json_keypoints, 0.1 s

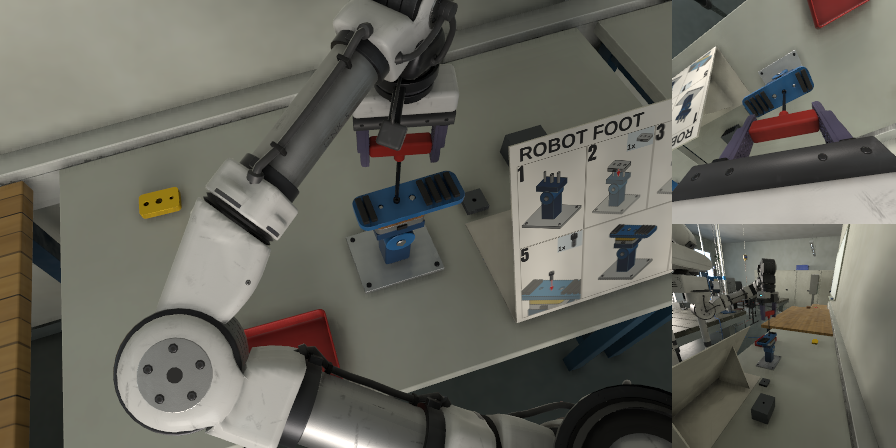R 631 -96 279, 0 0 -100, 55 84 0, 75. Base. Camera 330 163 785, 45 -23 -86, -57 -82 -8
{"arm": {"points": [630.9, -96.2, 399.3, 605.0, -136.1, 279.3, 657.3, -56.2, 279.4]}, "base": [0.0, 0.0, 0.000]}

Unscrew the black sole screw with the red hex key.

{"arm": {"points": [630.7, -95.2, 392.3, 608.4, -131.6, 272.3, 653.4, -58.8, 272.4]}, "base": [0.1, 0.0, 0.000]}
